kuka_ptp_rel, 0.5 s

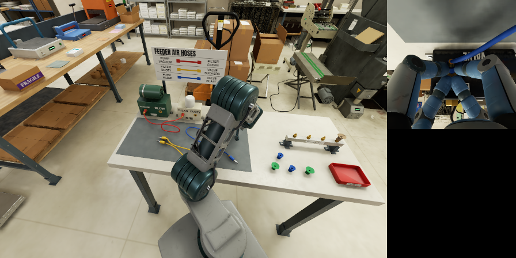R joints -6 77 27 119 -24 -4 -74, 508 -403 67, 57 -42 -71, 82 27 50, 8, tips 0 -17 155, 19 0 156, 0 10 152, -10 0 152. Torso joints 596. Base. Head -27 46. Camera 11 127 707, 62 -31 -72, -45 -89 0

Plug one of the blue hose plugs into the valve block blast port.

PTP_REL {A1 0.41, A2 -1.72, A3 1.22, A4 -2.12, A5 0.86, A6 0.42, A7 1.34}
GRIP(0.0)
SET_thumb({thumb_x 0.0, thumb_y 9.5, thumb_z -6.1})
SET_index({index_x -13.3, index_y 0.0, index_z -9.9})
SET_middle({middle_x 0.0, middle_y -12.7, middle_z -9.5})
SET_ring({ring_x 12.7, ring_y 0.0, ring_z -9.5})
